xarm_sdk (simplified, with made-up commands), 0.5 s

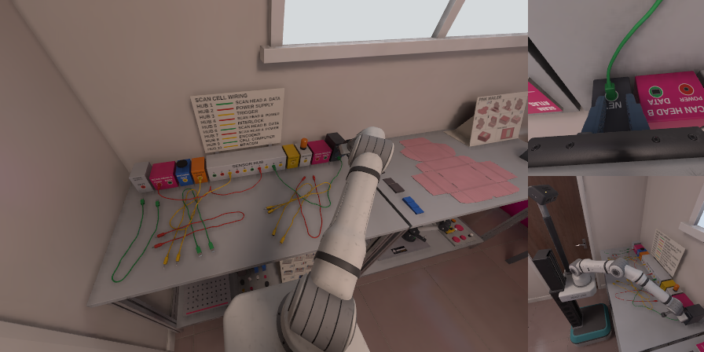R 727 -471 73, 56 0 -83, 0 100 0, 28. Base. Camera 4 131 727, 70 -16 -70, -22 -97 0
arm.set_servo_cartesian([727.4, -471.4, 72.9, 179.9, 33.9, -179.8])
arm.set_gripper_position(215)
base.move(0.0, 0.0, 0.0)

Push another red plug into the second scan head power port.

arm.set_servo_cartesian([671.9, -354.7, 100.0, 180.0, 25.0, -189.3])
